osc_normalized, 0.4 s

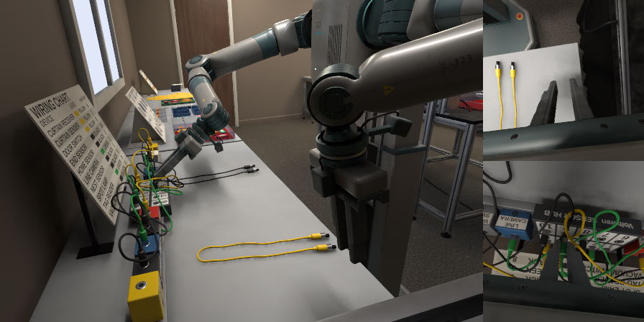R 677 -38 89, 77 0 -64, 0 100 0, 13. L 360 498 128, -17 0 -99, 0 100 0, 24. Base. Camera 624 841 447, -22 -90 -36, -96 26 -6

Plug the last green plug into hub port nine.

[-0.003, 0.001, -0.032, 0.000, 0.000, 0.000, 0.99, 0.000, 0.000, 0.000, 0.000, 0.000, 0.000, 0.62, 0.000, 0.000, 0.000]
